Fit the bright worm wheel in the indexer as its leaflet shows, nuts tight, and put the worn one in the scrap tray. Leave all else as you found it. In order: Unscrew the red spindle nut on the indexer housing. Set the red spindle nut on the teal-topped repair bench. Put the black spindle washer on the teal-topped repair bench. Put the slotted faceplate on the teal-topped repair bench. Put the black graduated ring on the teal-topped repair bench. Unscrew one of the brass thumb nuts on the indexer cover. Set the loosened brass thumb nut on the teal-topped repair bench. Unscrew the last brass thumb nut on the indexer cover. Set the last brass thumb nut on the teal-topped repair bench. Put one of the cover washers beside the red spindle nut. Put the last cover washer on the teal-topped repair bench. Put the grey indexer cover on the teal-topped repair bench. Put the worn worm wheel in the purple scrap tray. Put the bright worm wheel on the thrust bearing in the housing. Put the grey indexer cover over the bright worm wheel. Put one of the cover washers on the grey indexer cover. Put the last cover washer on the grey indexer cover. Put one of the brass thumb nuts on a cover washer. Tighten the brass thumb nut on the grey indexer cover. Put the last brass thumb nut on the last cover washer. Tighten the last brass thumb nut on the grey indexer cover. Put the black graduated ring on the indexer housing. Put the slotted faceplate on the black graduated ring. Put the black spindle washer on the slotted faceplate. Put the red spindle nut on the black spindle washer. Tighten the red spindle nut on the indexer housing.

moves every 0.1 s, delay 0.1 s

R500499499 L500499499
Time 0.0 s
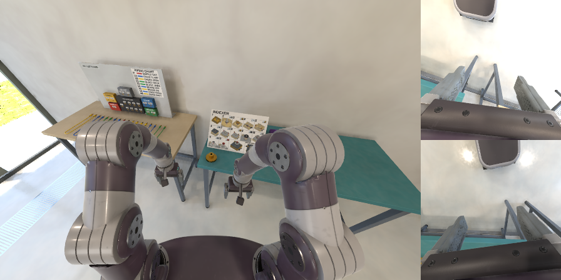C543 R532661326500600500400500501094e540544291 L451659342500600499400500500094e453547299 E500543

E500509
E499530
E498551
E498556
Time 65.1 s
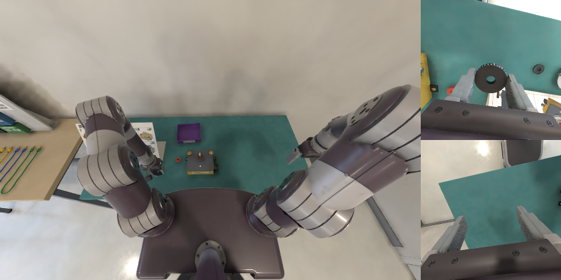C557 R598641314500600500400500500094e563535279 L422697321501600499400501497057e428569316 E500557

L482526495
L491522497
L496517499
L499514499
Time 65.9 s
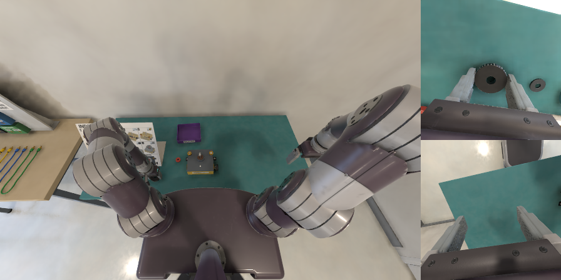C557 R598641314500600500400500500094e563535279 L415713319500600499400500496057e421586312 E500557

hold
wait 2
L500500499
L500499499500500500515
hold
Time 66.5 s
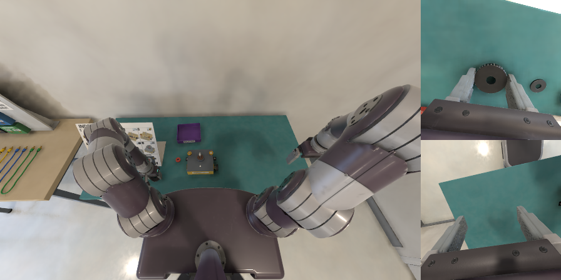C557 R598641314500600500400500500094e563535279 L415713319500600500400500496057e421587313 E500557

hold
hold
hold
L500497499
L500495499
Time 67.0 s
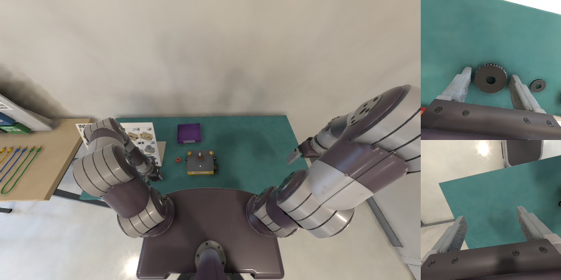C557 R598641314500600500400500500094e563535279 L415713319500600500400500496072e421587313 E500557

L500491500
L501488500500503500500
L503483501500520500500
L506479503499538500466
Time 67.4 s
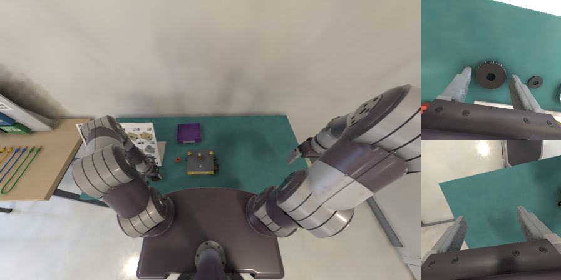C557 R598641314500600500400500500094e563535279 L415710320500600500400500498072e421583312 E500557

L513475508500546500500
L522474513500547500500
L531476518500548500500
L537478521500548500500
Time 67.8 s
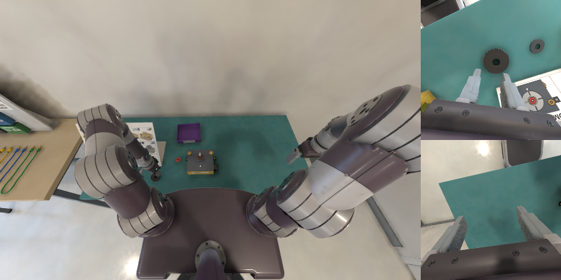C557 R598641314500600500400500500094e563535279 L419701322500600500413500550038e426573315 E500557

L540481523500548500500
L539485522500546500500
L530491516500535499500
L520495510500523499500
